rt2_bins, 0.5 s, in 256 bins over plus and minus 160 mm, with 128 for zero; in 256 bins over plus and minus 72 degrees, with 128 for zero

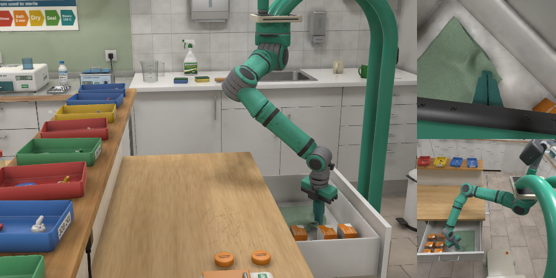R -29 496 690, -12 -21 -97, -59 80 -10, 1. Camera 502 2066 1507, -7 -95 -29, -100 8 -1

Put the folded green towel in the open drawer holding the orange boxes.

0 131 124 139 132 131 128 196
